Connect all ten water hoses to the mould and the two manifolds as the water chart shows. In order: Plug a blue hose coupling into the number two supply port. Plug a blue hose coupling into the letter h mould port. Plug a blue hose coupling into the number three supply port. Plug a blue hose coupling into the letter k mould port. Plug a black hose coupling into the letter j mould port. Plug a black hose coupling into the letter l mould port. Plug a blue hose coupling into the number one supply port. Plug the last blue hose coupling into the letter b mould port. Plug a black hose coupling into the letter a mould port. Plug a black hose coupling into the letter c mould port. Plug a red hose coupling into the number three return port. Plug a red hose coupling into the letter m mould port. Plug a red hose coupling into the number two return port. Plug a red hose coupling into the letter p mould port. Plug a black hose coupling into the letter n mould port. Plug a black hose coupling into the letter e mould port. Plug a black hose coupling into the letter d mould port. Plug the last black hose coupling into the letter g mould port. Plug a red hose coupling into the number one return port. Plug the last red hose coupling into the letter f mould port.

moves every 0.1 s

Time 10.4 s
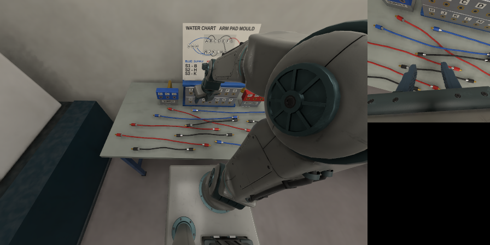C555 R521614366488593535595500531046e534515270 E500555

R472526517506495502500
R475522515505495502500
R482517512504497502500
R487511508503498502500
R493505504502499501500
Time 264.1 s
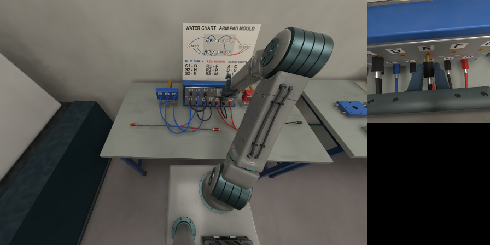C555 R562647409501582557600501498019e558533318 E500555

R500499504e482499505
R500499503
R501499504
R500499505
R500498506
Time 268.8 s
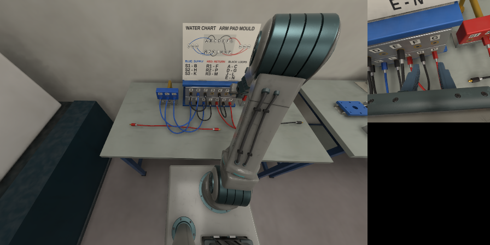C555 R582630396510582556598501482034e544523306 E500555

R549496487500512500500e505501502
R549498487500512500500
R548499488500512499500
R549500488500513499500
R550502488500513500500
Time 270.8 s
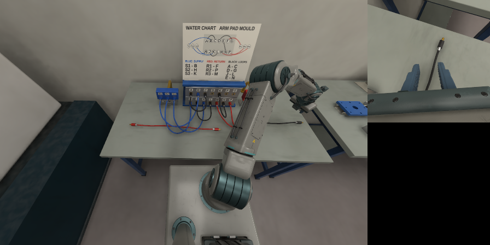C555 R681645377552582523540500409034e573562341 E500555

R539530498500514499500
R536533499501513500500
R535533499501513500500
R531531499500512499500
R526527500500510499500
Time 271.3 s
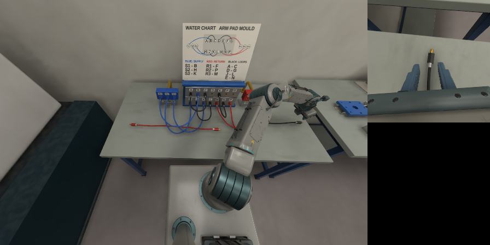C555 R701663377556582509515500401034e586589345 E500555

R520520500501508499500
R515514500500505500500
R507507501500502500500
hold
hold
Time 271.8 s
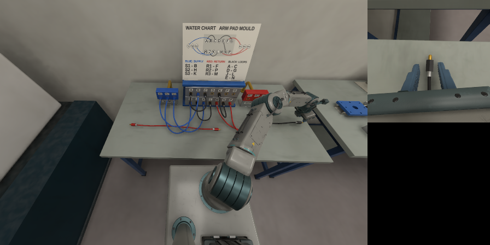C555 R706668377557582505509500400034e592600343 E500555

hold
hold
R502503500500504500503
R504508500500507500500
R506516500500509500496
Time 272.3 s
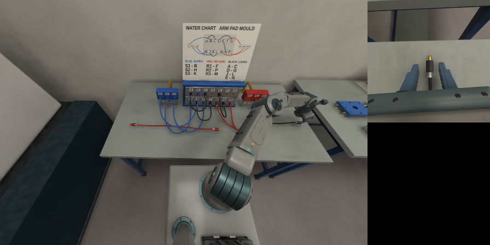C555 R707669377557582503504500400037e594603343 E500555

R506520500500509500500
R505521500500506500500
R504518500
R504513499
R502509500
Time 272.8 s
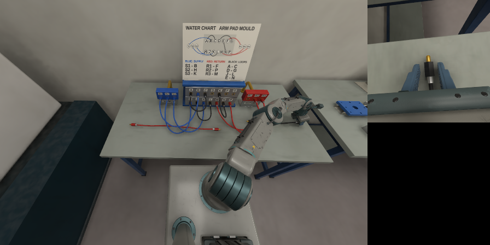C555 R709679377557582498495500400033e599613339 E500555

R501505500
hold
hold
R500500500500500500467
hold
hold
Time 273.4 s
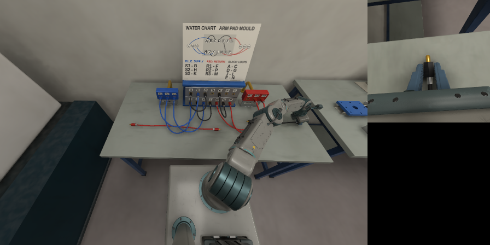C555 R709680377557582498495500400019e600614338 E500555

hold
hold
hold
R504489498500498500500
R508478496500495500500
R510464495500490500500e500473499
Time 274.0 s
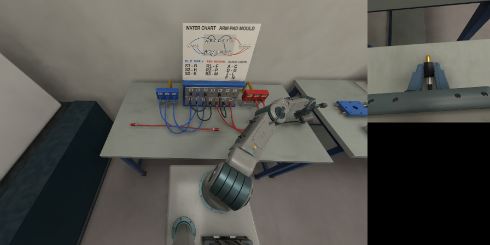C555 R712674376557582500500500400019e600611338 E500555

R510457494500486500500
R505456497500483500500
R500461498500481500500
R497467501500480500500
R497471501500480500500
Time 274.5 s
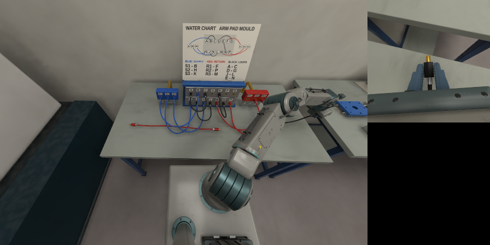C555 R713654375554582519533500405019e599591336 E500555

R497474501500481500500e503473488
R497475501500481500500
R494476504500480500500
R492476505500480500500
R488478508500480501500
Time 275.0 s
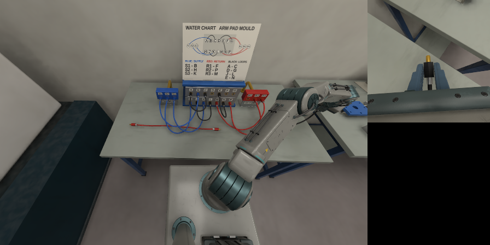C555 R710641377545581537563500423019e601578329 E500555

R485480510500480501500
R481481512500480500500
R477483512500481500500
R473483514500481500500e493485497
R470484515500480501500
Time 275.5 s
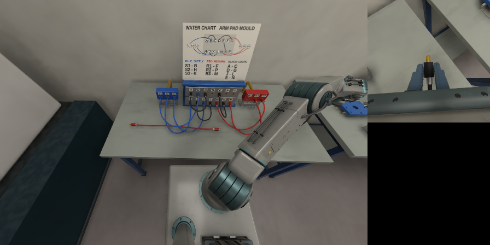C555 R698632383529581550586500449019e600569325 E500555

R464486515499480501500
R458488514500481500500
R451492513500482500500
R446495511500483500500
R444496510499485501500e472472501
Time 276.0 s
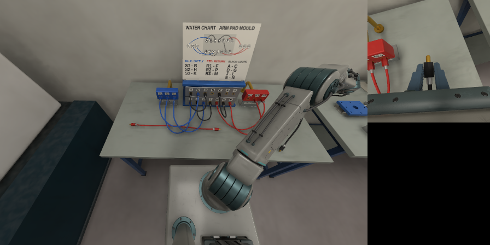C555 R674627390512581557598500480019e591556323 E500555

R445495509499487501500
R446496509499489500500
R446498507500491500500
R446498507500494501500
R446498507499495501500
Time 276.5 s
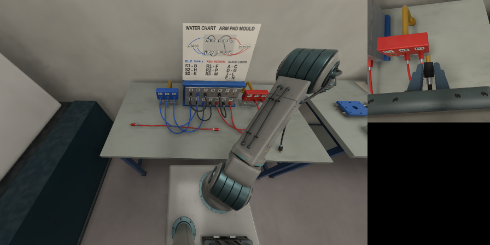C555 R649626394503581558600500495019e577543321 E500555

R447499508499497500500e468481496
R447500508500498500500
R447501507
R447501506
R447502505
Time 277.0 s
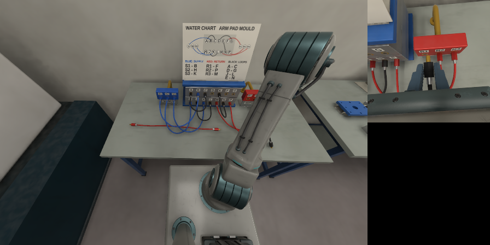C555 R618626398501581558600500499019e561533317 E500555

R446503504499499500500
R447504503
R447504503
R447505503e477492491
R447505503
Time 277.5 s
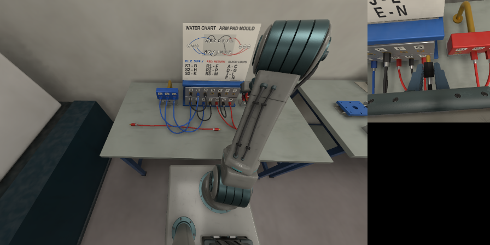C555 R590629400500582557600500499019e549527311 E500555

R446506503
R446506503
R446507503
R447508503
R450513503500501500500
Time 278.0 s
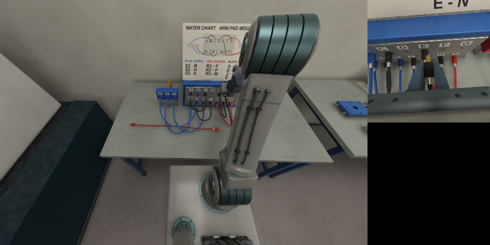C555 R562632402500582557600500499019e540524308 E500555

R455519504
R469522504e499506512
R484524502e504508516
R493524501500500501500
R496523501
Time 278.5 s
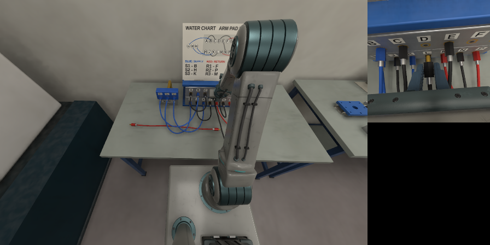C555 R550645403500582557600501498019e537528314 E500555

R497518501500501500500
R499510500
hold
hold
hold
hold
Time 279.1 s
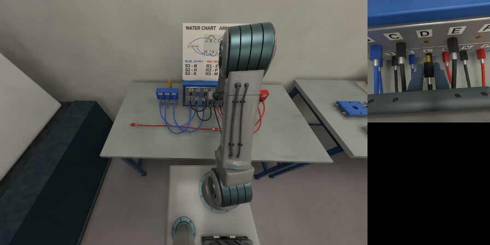C555 R550648403501582557600500497019e532530319 E500555

R500499501
R500498503
R500497505
R501497505
R501497505
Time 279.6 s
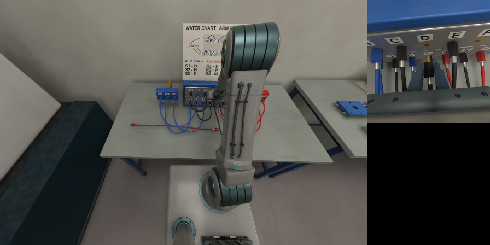C555 R550647405501582557600500497019e534530319 E500555

R501498506e508501500
R499499506
R500500506
R500499506
R501500505
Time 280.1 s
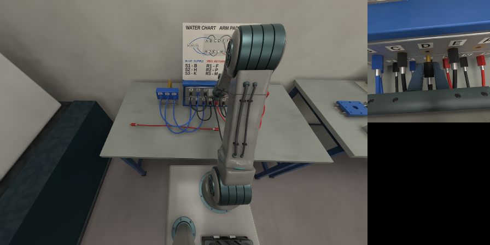C555 R550646408501582557600500497019e538531319 E500555

R500500504e505501502
R499500504
R500499504
R500500503
R500500503e505501502
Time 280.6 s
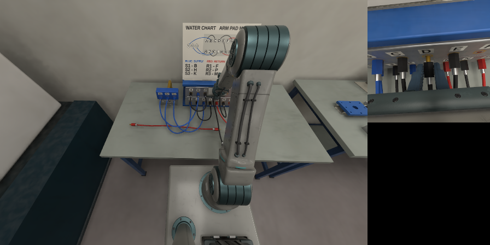C555 R550646410501582557600500497019e540531320 E500555

R499500504e507501502
R500499504
R500499505
R500499507
R501499508
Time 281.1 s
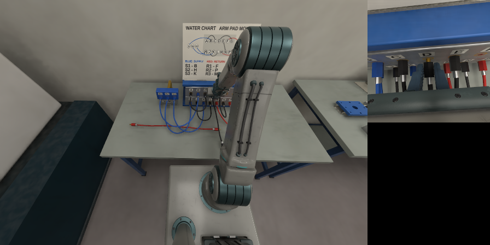C555 R550647412501582557600500497019e542532321 E500555

R501499507
R501499509
R501499510
R501499511
R501499512
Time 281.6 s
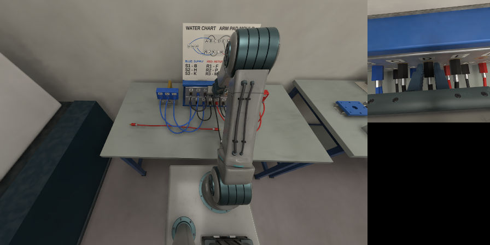C555 R550647414501582557600501498019e537533323 E500555

R500499510
hold
hold
R500499507
R501499504
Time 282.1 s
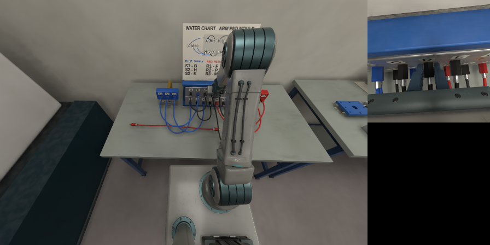C555 R550647414501583556600501498019e536533324 E500555

R500499501
R499499499
R500499499
hold
R500499499
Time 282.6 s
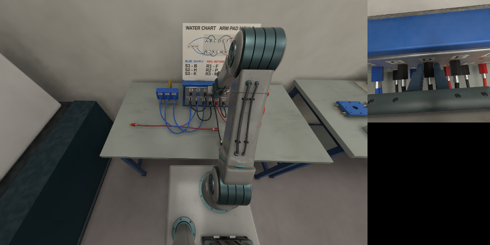C555 R550647413501582557600500497019e540533322 E500555

hold
hold
R500499498e509499497
R500499497
hold
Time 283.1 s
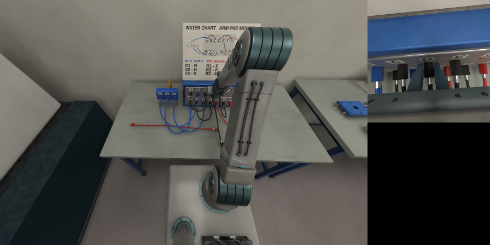C555 R550647413501582557600500497019e542533321 E500555

hold
hold
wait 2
R500499499500500500514
R500499502500500500511
hold
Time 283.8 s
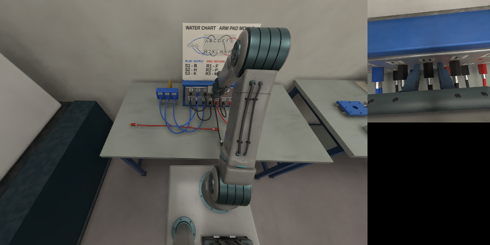C555 R550646414501582558600500497032e542533322 E500555

hold
hold
hold
hold
R500492496500499500504
R499483490
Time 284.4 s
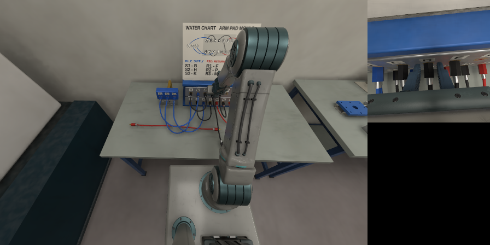C555 R550645413501582557600500498034e540532321 E500555

R499475479500501500500
R500473470500503500500
R501481468499509500500
R502491471497515500500
R501498478496519500500
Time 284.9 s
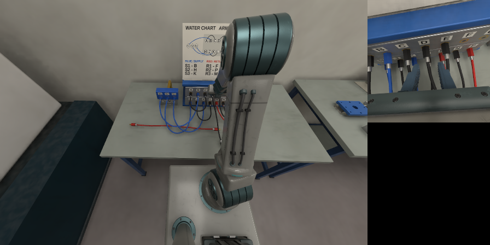C555 R550635400507583556599501486034e528524308 E500555

R501499482497520500500
R502499484497520501500
R503499486497519501500
R502499488497519500500
R502500488498519501500
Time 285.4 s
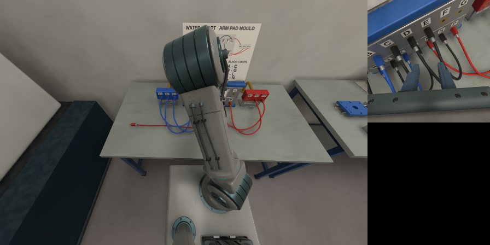C555 R551634392524586546588501453034e502530305 E500555

R502500488498519501500
R503500488498520501500
R502500487497519501500
R501500486497519502500
R503500485498519503500
